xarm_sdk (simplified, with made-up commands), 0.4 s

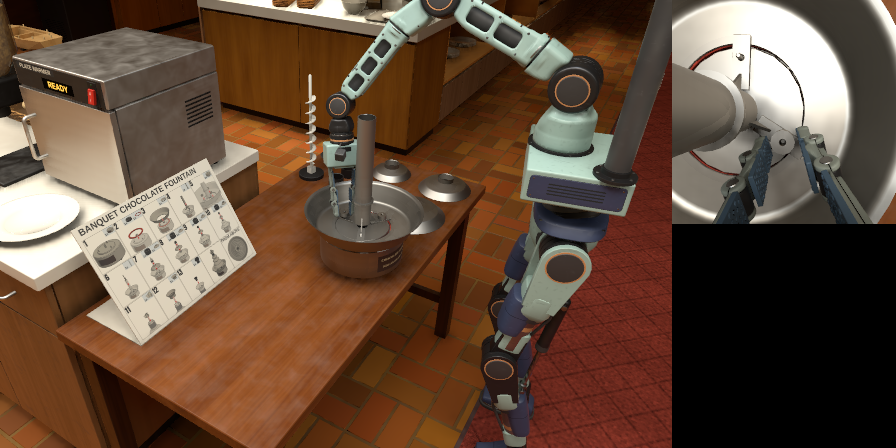R 544 82 139, -12 20 -97, 86 51 0, 31. Base. Camera 151 1313 923, 27 -80 -54, -95 -33 1
arm.set_servo_cartesian([543.8, 81.7, 139.4, 179.8, -13.4, 120.6])
arm.set_gripper_position(190)
base.move(0.0, 0.0, 0.0)

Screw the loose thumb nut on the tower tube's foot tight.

arm.set_servo_cartesian([544.7, 84.0, 139.6, 179.8, -13.4, 147.2])
base.move(0.1, 0.0, 0.0)
